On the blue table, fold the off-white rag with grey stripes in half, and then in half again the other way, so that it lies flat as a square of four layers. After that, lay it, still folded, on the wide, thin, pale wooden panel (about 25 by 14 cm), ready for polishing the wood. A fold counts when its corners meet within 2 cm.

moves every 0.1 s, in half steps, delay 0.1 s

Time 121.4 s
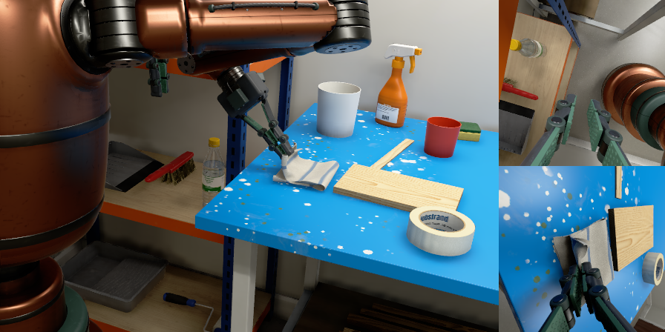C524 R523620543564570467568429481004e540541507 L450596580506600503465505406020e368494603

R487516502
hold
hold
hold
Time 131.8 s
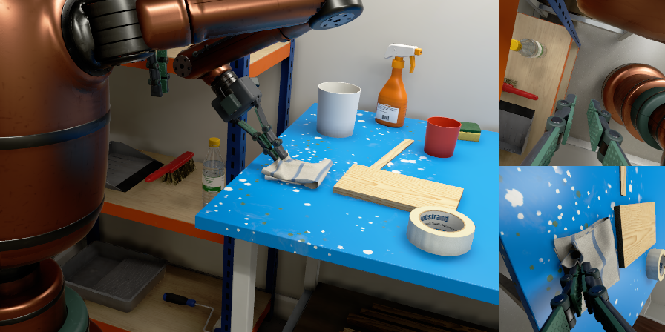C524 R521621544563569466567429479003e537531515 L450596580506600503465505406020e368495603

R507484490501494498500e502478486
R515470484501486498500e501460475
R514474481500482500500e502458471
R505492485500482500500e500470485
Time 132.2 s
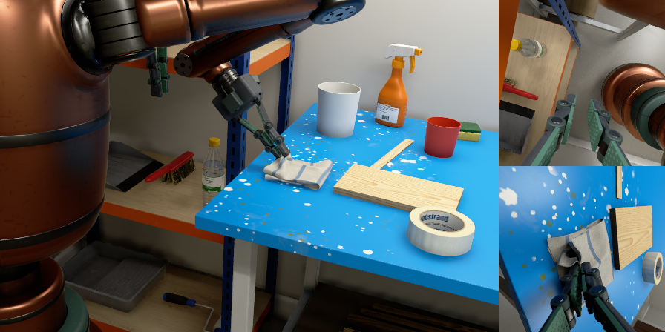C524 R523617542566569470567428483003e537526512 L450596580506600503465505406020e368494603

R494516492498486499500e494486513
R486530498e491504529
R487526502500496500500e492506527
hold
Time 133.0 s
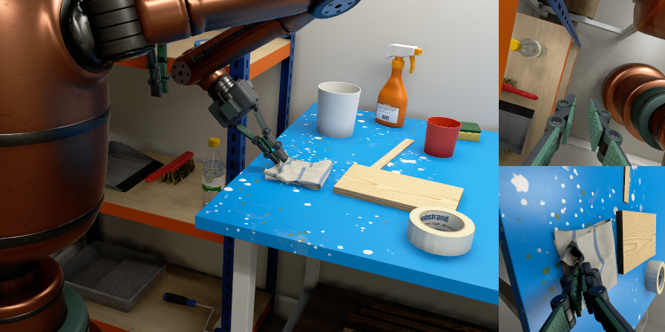C524 R521622542567569474569428487003e536525515 L450596580506600503465505406020e368494603

hold
R499500498500500500517
hold
hold
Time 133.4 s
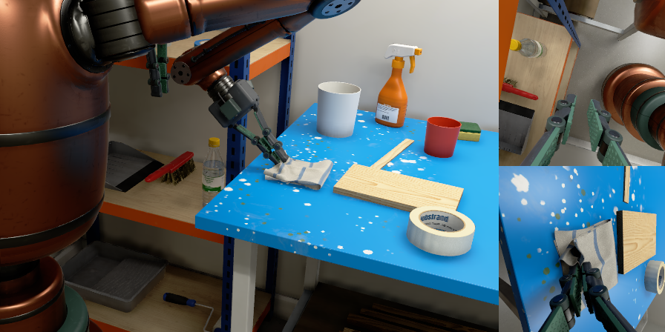C524 R521622541567569474569428487008e536525515 L450596580506600503465505406020e368494603

hold
hold
hold
R500498500501500502500
R498496501502500507500
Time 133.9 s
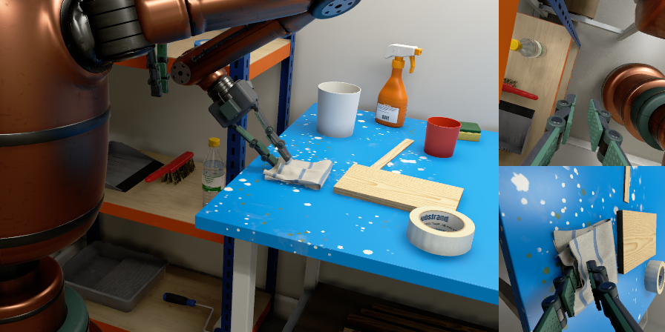C524 R521622541567569474569428487020e536525515 L450596580506600503465505406020e368494603

R498494501505502510500
R490498505504500514500e492452493
R488500505506500514500e465404521
R495494503506502514500e436360539
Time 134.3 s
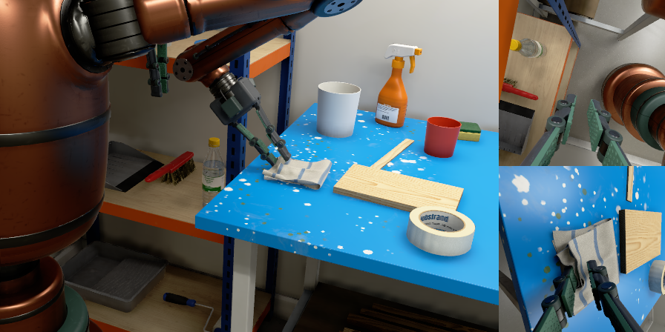C524 R520621542563574476573433485020e535519513 L450596580506600503465505406020e368495603

R502488499507504512500e438364525
R505486497507506512500e452398507
R503488497506506514500e471430485
R501486502510506528500e502454430
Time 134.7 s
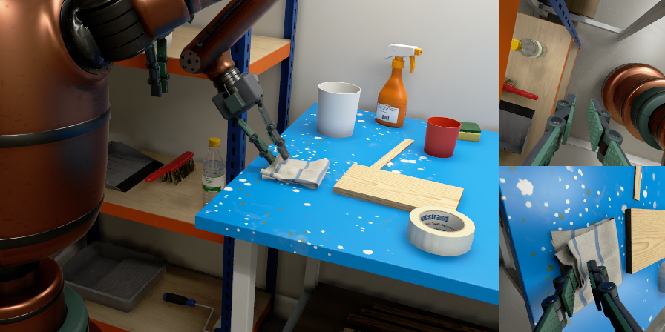C524 R520620542556580478578440481020e526500516 L450596580506600503465505406020e368494603

R499478504517508542500e533478362
R497470503524510553500e554510303
R500466500527510556500e557548281
R501466502528510559500e543574285
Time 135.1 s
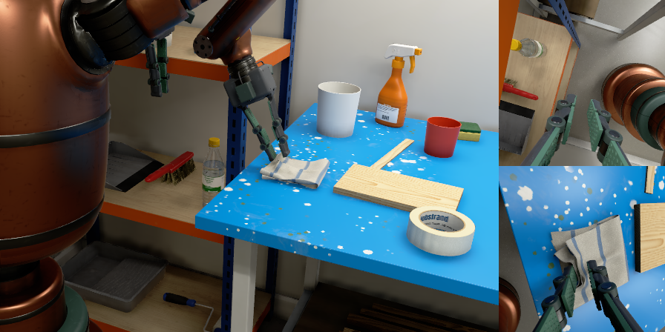C524 R520616542535592484588462472020e533499489 L450596580506600503465505406020e368495603

R505466504527510556500e525584311
R503474503519506541500e510562374
R504484501
hold
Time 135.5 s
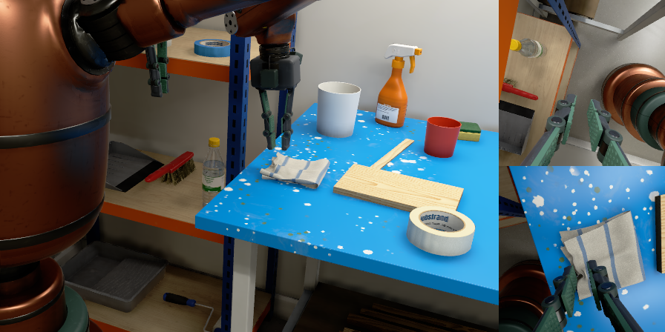C524 R521611543506600497593494465020e536510464 L450596580506600503465505406020e368494603

R499498502
hold
hold
R510510486501502502487
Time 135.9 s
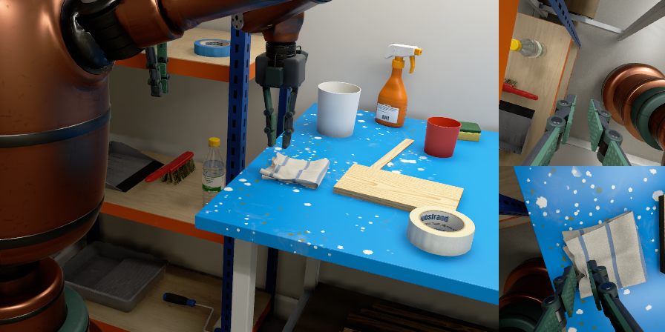C524 R521611543505600498593495465020e536510464 L450596580506600503465505406020e368494603

R524522476503502505500
R534532464505502506500
R534536462505500506500
R514540473503500505500
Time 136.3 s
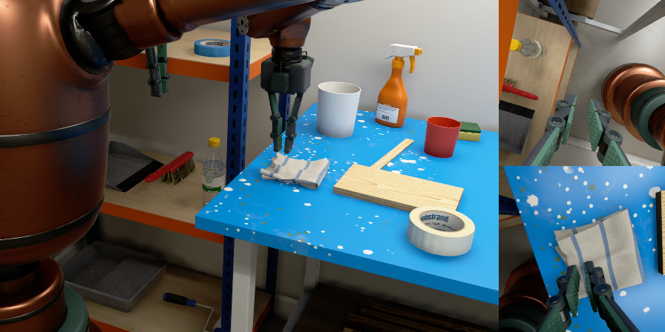C524 R525615539502600499593498464004e535515456 L450596580506600503465505406020e368494603

R491540489e504512499
R467532505e508504523
R456522514e510500528
R461516513
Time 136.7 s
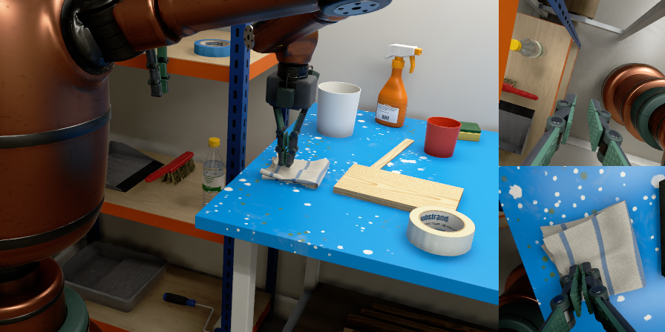C524 R523621537500600500593500464003e536516458 L450596580506600503465505406020e368495603

R474512509
R486510504
R495504503
R501486502
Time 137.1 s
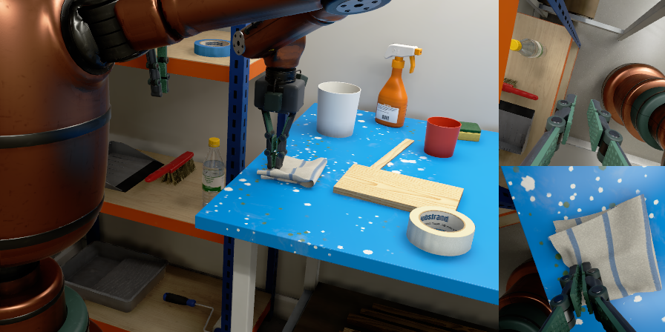C524 R519623539500600500593500464003e537516461 L450596580506600503465505406020e368495603

R507470504
R524470509
R536482511
R537502517
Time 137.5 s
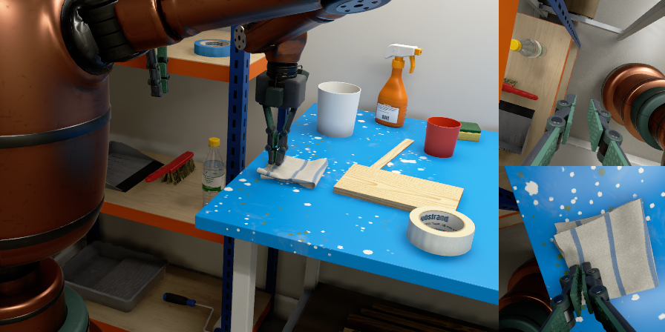C524 R521619540500600500593500464003e537516460 L450596580506600503465505406020e368495603

R526512524
R500516527
R478514525
R473512519
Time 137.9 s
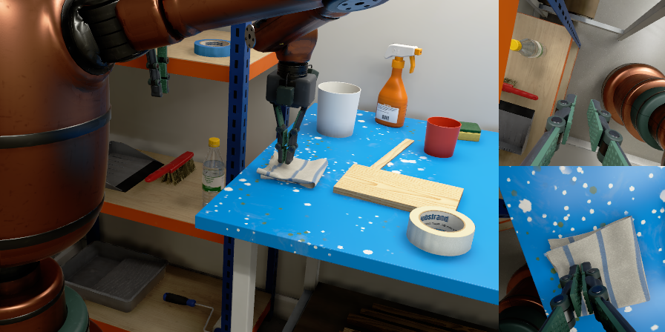C524 R525621544500600500593500464003e538515465 L450596580506600503465505406020e368495603

R478512512
R490510505
R496504501
R502486499
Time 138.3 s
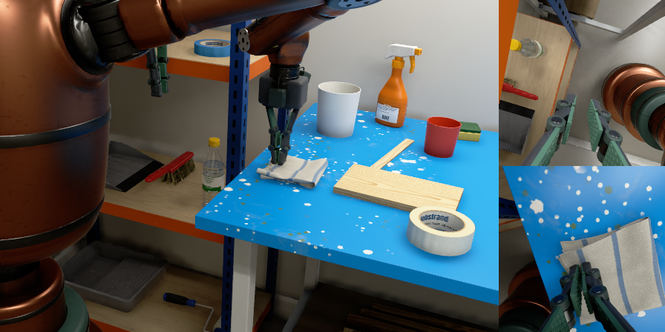C524 R522623546500600500593500464003e538515468 L450596580506600503465505406020e368495603

R509466498
R518454497
R524454497
R520468497
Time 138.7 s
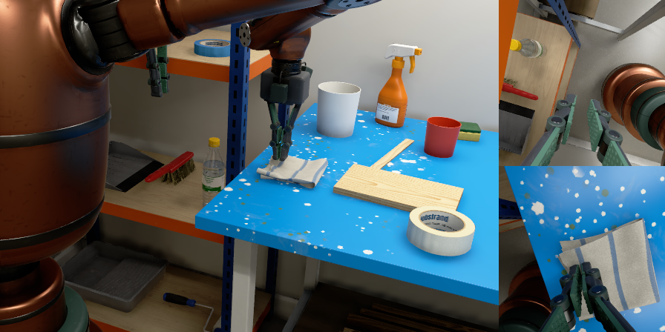C524 R524617545500600500593500464003e537515464 L450596580506600503465505406020e368495603

R511482499
R504494499
hold
hold
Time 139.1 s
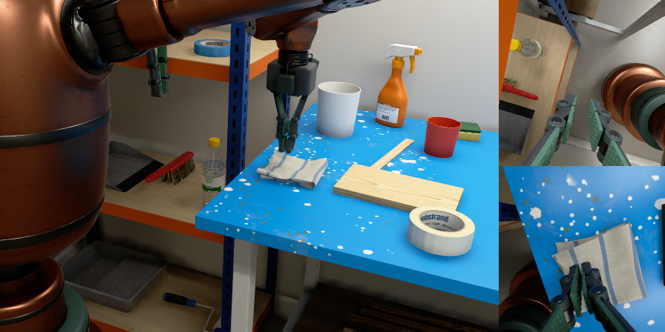C524 R526615545500600500593500464003e537515463 L450596580506600503465505406020e368495603

hold
R489506488
R480514477
R470520468
R466524467
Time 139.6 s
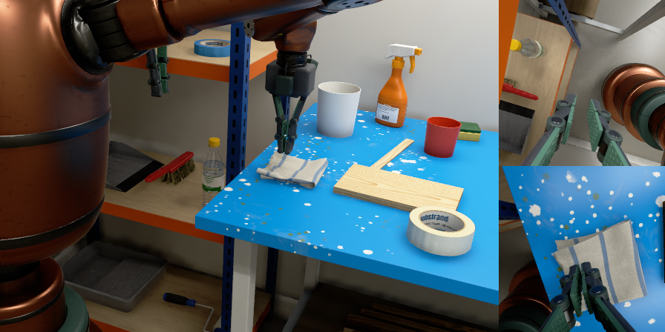C524 R524616543500600500593500464003e537515461 L450596580506600503465505406020e368495603

R466528473
R472532483
R481530494
R488526498
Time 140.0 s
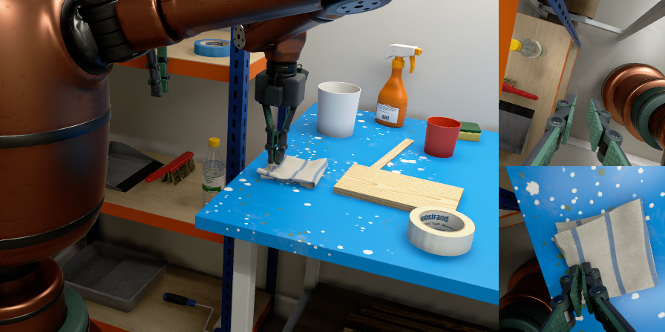C524 R518622539500600500593500464003e537516461 L450596580506600503465505406020e368495603

R494516500
R498508499
R500498500
R501492502
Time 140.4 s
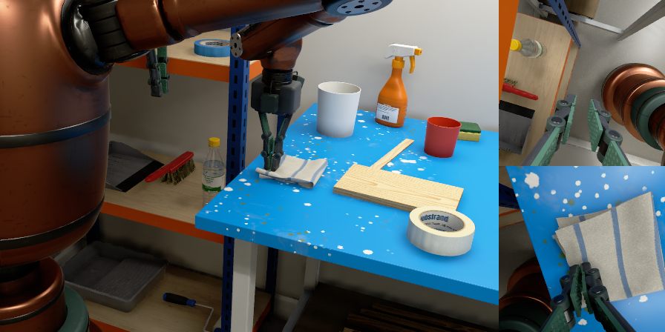C524 R518624539500600500593500464003e537516462 L450596580506600503465505406020e368495603

R502492513
R505494525
R507498533
R508500536
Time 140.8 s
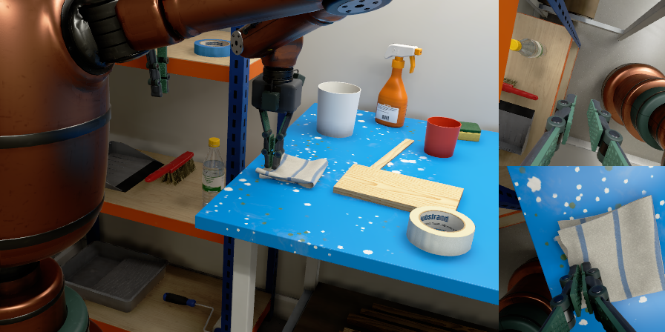C524 R518623541500600500593500464003e538516465 L450596580506600503465505406020e368495603

R506500535e503486538
R507500533e502486536
R503498524e501490523
hold
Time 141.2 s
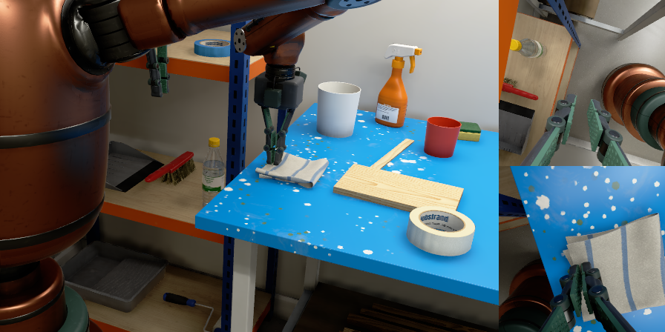C524 R520623547500600500593500464003e538514471 L450596580506600503465505406020e368495603

hold
R500500500
hold
hold
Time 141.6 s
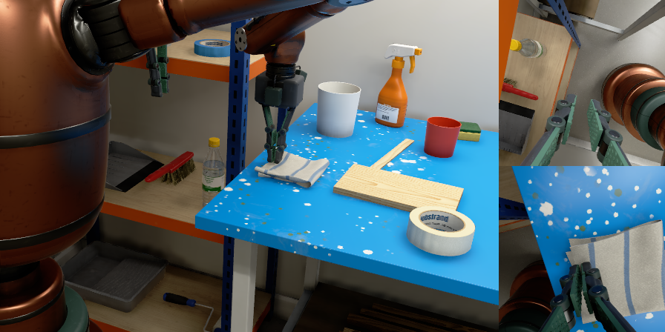C524 R520623548500600500593500464003e538514471 L450596580506600503465505406020e368495603

R502500509
R504500516
R506500521
R506500521
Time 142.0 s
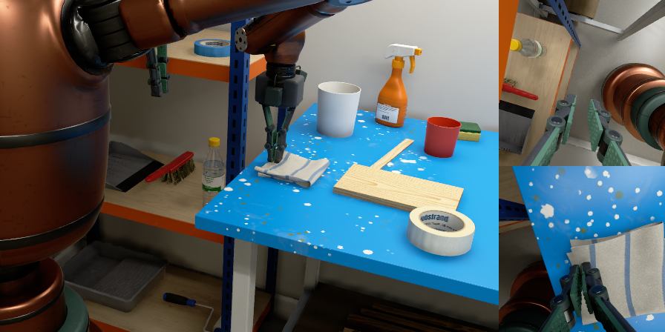C524 R520623550500600500593500464003e539514474 L450596580506600503465505406020e368495603

R504500516
hold
hold
hold
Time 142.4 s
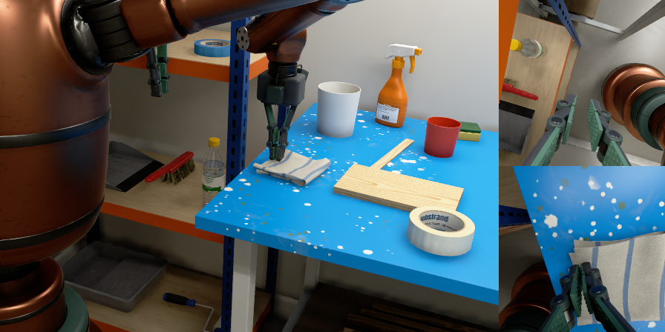C524 R521623552500600500593500464003e539514476 L450596580506600503465505406020e368495603

R501482496
R504464493499498502500
R517454484
R530456478
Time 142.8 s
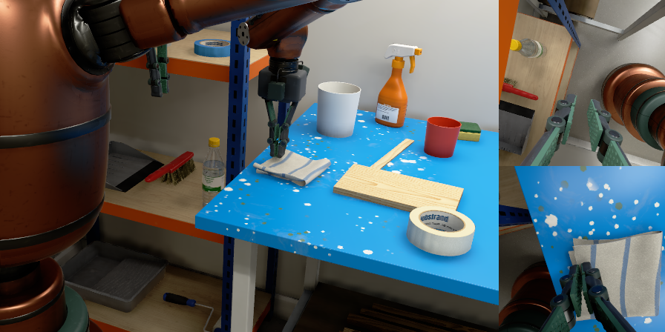C524 R522619551500600500594500465003e538513472 L450596580506600503465505406020e368495603

R538466472500500500500
R535474473
R524484482
hold
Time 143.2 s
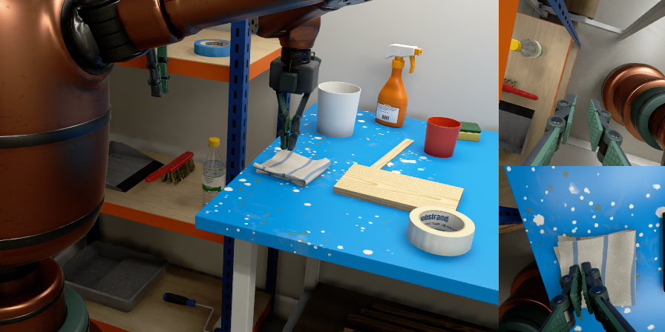C524 R528614547499600500594501465003e537514464 L450596580506600503465505406020e368495604

hold
hold
hold
hold
R488506513500512500500
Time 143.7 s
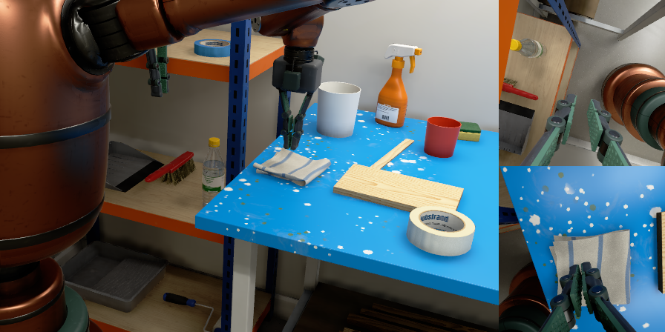C524 R528613547499600500594500465003e537514464 L450596580506600503465505406020e368495603

R476514526500522500500
R466522538501530498500
R464528537501530498500
R472532529501522498500
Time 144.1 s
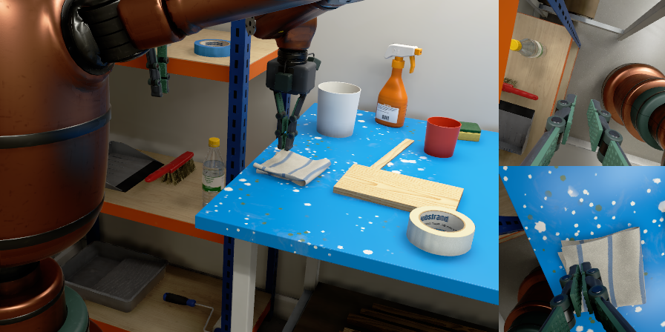C524 R524617552500600500587500452003e538513471 L450596580506600503465505406020e368495603

R484536518e503496538
R493532508
R498524506
R498516501
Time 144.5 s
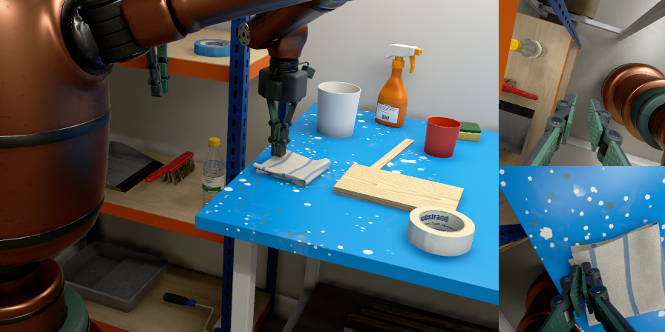C524 R522622554501600500585499447003e539513478 L450596580506600503465505406020e368495603

R500510500
R500506500
hold
hold
R493478494498500499509
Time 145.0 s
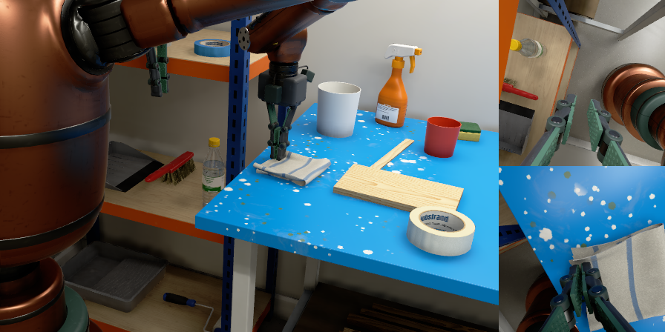C524 R522623555501600500585500447003e539514478 L450596580506600503465505406020e368495603

R488460486497500497500
R472454475
R456464464
R449478460
